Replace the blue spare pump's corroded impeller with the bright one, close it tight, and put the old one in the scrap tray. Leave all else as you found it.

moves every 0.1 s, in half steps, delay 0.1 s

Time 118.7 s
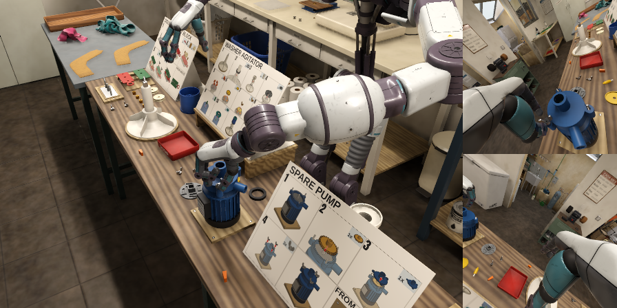C536 R459624573500600500419500441119t521487652i530630654m506630654e473595701 L485666448492600503594509467006t522461653i524424655m509446593e621592455

Lt499497500i500505500
Lt499497500
Lt500496500i501505500
Lt500501500i500505500
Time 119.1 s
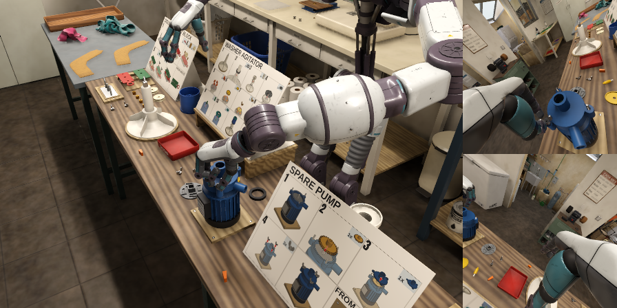C536 R459624573500600500419500441119t521487652i530630654m506630655e473595701 L485666448492600503594509467000t521457653i524430655m509446593e622592455

Li500505500
Lt500497499i500502499
Lt501492499i501505498m500500498
Lt501488497i501508496m500501496
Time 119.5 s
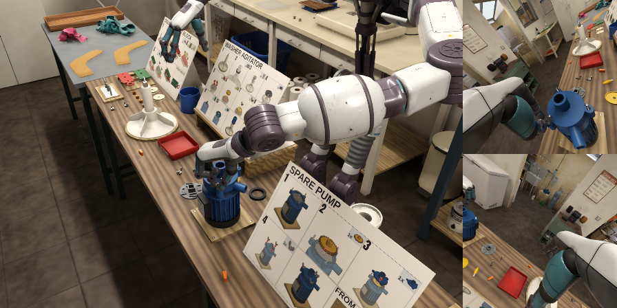C536 R459624573500600500419500441119t521487652i530630654m506630655e473595701 L485666448492600503594509467000t521457653i525435655m509446592e621592455

L500496500i501507497
L500482500t501489497i501508497m500500496
L500466500t501491498i501507498m500500496
L500456500t501490497i501508497m500500496
